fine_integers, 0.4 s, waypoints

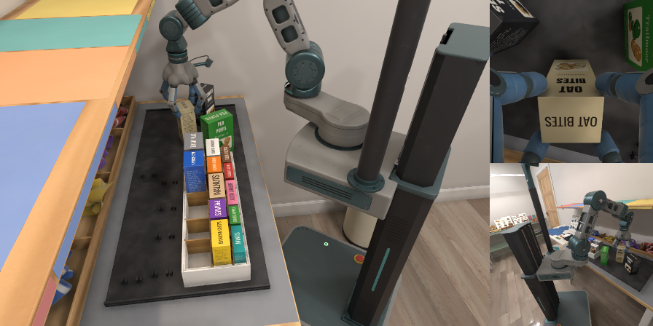R 560 115 142, 0 0 -100, -21 98 0, 71, tips 0 -45 157, 45 0 157, 0 45 157, -45 0 157. Base. Camera -158 868 704, 42 -66 -62, -85 -53 -1
55974,11497,14224,-3265,31239,-13,7062,0,-4495,15678,4462,0,15704,0,4467,15714,-4500,0,15724,0,0,0

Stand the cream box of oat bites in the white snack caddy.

55696,11783,15912,-3051,31229,26,5562,0,-3295,15378,2349,0,15123,0,2352,15136,-2383,0,15065,-14,7,-2
